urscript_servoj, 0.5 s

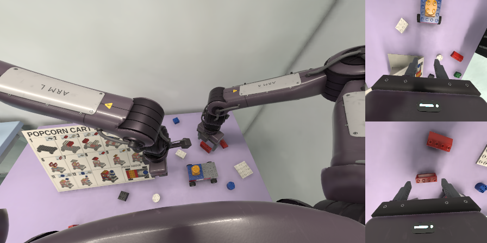R joints 102 35 -127 108 -59 1 33, 429 -165 68, 0 0 -100, -79 -61 1, 80. L joints 111 21 -108 131 -69 8 -70, 299 45 172, 0 0 -100, -100 -2 0, 42. Torso joints 717. Base. Camera 130 -10 660, 60 -7 -80, -12 -99 0
servoj([1.7889, 0.6121, -2.2166, 1.8933, -1.0297, 0.0103, 0.5711]) # right
rq_move(70) # right
servoj([1.9378, 0.3593, -1.8934, 2.2944, -1.2030, 0.1321, -1.2199]) # left
rq_move(157) # left
set_torso([0.717])
set_base([0.000, 0.000, 0.0000])

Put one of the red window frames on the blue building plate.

servoj([1.6947, 0.6209, -2.1809, 1.8517, -1.0283, -0.0549, 0.5230]) # right
servoj([1.9354, 0.3583, -1.8966, 2.2926, -1.2017, 0.1284, -1.2216]) # left
set_torso([0.719])
set_base([0.000, 0.000, -0.0002])
